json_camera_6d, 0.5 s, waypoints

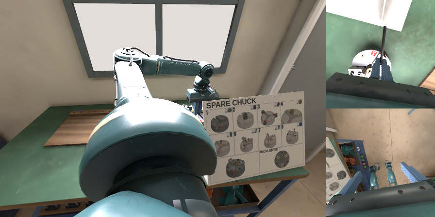R 451 176 20, 0 83 56, 18 55 -82, 110. L 167 18 643, 0 83 55, -98 11 -16, 7. Base. Head 80 34. Camera 489, 0 -83 -56
{"right": {"position": [0.451, 0.176, 0.020], "rotation": [0.984, -0.100, 0.148, 0.179, 0.548, -0.817], "gripper": 0.110}, "left": {"position": [0.167, 0.018, 0.643], "rotation": [0.191, 0.543, -0.817, -0.982, 0.108, -0.158], "gripper": 0.007}, "base": [0.000, 0.000, 0.000], "head": [1.391, 0.590]}

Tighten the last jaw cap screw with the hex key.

{"right": {"position": [0.452, 0.176, 0.020], "rotation": [0.984, -0.100, 0.149, 0.179, 0.548, -0.817], "gripper": 0.110}, "left": {"position": [0.167, 0.019, 0.644], "rotation": [0.135, 0.550, -0.824, -0.991, 0.085, -0.105], "gripper": 0.020}, "base": [0.000, 0.000, 0.000], "head": [1.389, 0.590]}
